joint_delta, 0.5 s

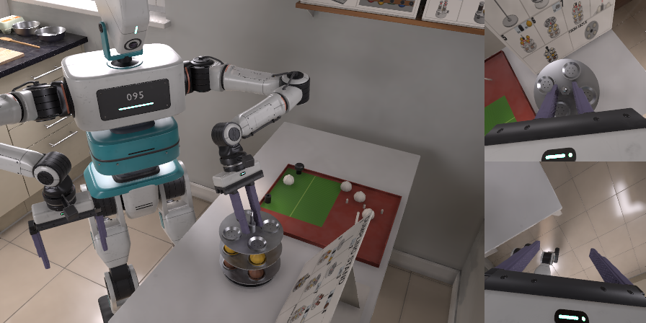R joints 112 55 -116 116 -82 78 -124, 409 -251 938, 0 0 -100, 1 -100 0, 128. L joints 94 44 -97 115 -114 83 87, 511 192 946, 41 10 -90, 23 -97 0, 36. Torso joints 368. Base. Camera 1292 -235 1758, -74 37 -56, 44 90 2

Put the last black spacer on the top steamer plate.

L510503508518512516508499 B500500500
